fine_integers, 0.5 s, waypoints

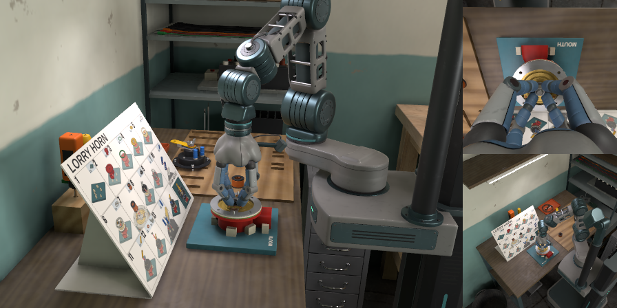R 359 156 89, 0 0 -100, 70 71 0, 16, tips 0 -18 158, 18 0 158, 0 18 158, -18 0 158. Base. Camera 260 1147 582, 11 -93 -36, -99 -12 2
35909,15563,8893,11865,29072,25,1635,0,-1755,15802,1784,0,15776,0,1781,15782,-1794,0,15793,0,0,0

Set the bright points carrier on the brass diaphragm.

35909,15558,8907,11864,29072,27,2501,0,-2233,15760,2208,0,15727,0,2251,15730,-2256,0,15757,8,3,3
